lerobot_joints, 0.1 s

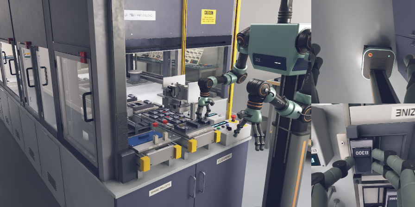R joints -26 31 121 27 -92 0, 287 -333 207, 0 -1 -100, 96 27 0, 26, tips 0 -22 146, 12 21 147, -12 21 147. L joints 2 -2 120 -3 -114 89, 427 230 309, 13 1 -99, 2 -100 0, 126, tips 0 75 145, 12 -74 147, -12 -74 147. Torso joints 931. Base. Camera 1206 1063 798, -37 -88 -29, -92 39 0
{"right_j1.pos": -25.7, "right_j2.pos": 30.7, "right_j3.pos": 121.2, "right_j4.pos": 27.1, "right_j5.pos": -91.9, "right_j6.pos": -0.2, "right_grip.pos": 21, "right_thumb_x.pos": 0.0, "right_thumb_y.pos": -22.2, "right_thumb_z.pos": 145.6, "right_index_x.pos": 11.5, "right_index_y.pos": 21.3, "right_index_z.pos": 147.1, "right_middle_x.pos": -11.5, "right_middle_y.pos": 21.4, "right_middle_z.pos": 147.1, "left_j1.pos": 2.1, "left_j2.pos": -2.5, "left_j3.pos": 119.8, "left_j4.pos": -3.0, "left_j5.pos": -114.3, "left_j6.pos": 89.4, "left_grip.pos": 100, "left_thumb_x.pos": 0.0, "left_thumb_y.pos": 75.1, "left_thumb_z.pos": 145.4, "left_index_x.pos": 11.5, "left_index_y.pos": -74.1, "left_index_z.pos": 146.5, "left_middle_x.pos": -11.5, "left_middle_y.pos": -74.1, "left_middle_z.pos": 146.5, "t1.pos": 930.8, "forward.pos": 0.0, "left.pos": 0.0, "turn_left.pos": 0.0}

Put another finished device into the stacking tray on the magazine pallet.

{"right_j1.pos": -25.8, "right_j2.pos": 30.7, "right_j3.pos": 121.3, "right_j4.pos": 27.1, "right_j5.pos": -91.8, "right_j6.pos": -0.2, "right_grip.pos": 21, "right_thumb_x.pos": 0.0, "right_thumb_y.pos": -22.4, "right_thumb_z.pos": 146.1, "right_index_x.pos": 11.5, "right_index_y.pos": 20.3, "right_index_z.pos": 146.1, "right_middle_x.pos": -11.5, "right_middle_y.pos": 21.2, "right_middle_z.pos": 147.0, "left_j1.pos": 2.1, "left_j2.pos": -2.4, "left_j3.pos": 119.8, "left_j4.pos": -3.0, "left_j5.pos": -114.3, "left_j6.pos": 89.4, "left_grip.pos": 100, "left_thumb_x.pos": 0.0, "left_thumb_y.pos": 75.2, "left_thumb_z.pos": 145.4, "left_index_x.pos": 11.5, "left_index_y.pos": -74.1, "left_index_z.pos": 146.5, "left_middle_x.pos": -11.5, "left_middle_y.pos": -74.1, "left_middle_z.pos": 146.5, "t1.pos": 930.8, "forward.pos": 0.1, "left.pos": 0.0, "turn_left.pos": 0.0}
